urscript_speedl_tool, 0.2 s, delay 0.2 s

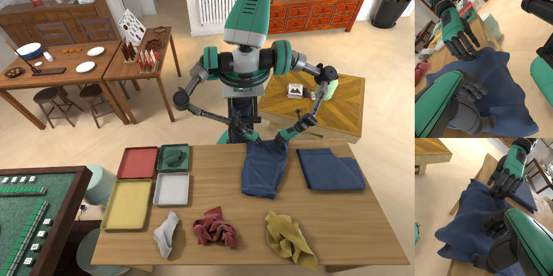R 189 1064 773, 5 100 -1, 98 -5 -18, 42, tips 15 18 125, 21 75 125, 4 75 125, -12 76 122, -27 78 109. L 379 1064 769, -5 100 0, 99 5 13, 42, tips 15 -18 125, 21 -75 125, 4 -75 125, -12 -76 122, -28 -78 110. Base. Camera 1108, -7 79 61, 100 9 0

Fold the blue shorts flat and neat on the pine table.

speedl(in_tool([0.000, -0.006, 0.047, 0.00, 0.00, 0.00]), a=5) # right
rq_move(143) # right
set_thumb([0.000, 0.000, 0.000]) # right
set_index([0.000, 0.000, 0.000]) # right
set_middle([0.000, 0.000, 0.000]) # right
set_ring([0.000, 0.000, 0.000]) # right
set_little([0.000, 0.000, 0.000]) # right
speedl(in_tool([0.001, 0.002, 0.044, 0.00, 0.00, 0.00]), a=5) # left
rq_move(143) # left
set_thumb([0.000, 0.000, 0.000]) # left
set_index([0.000, 0.000, 0.000]) # left
set_middle([0.000, 0.000, 0.000]) # left
set_ring([0.000, 0.000, 0.000]) # left
set_little([0.000, 0.000, 0.000]) # left
set_base([0.000, 0.000, 0.00])
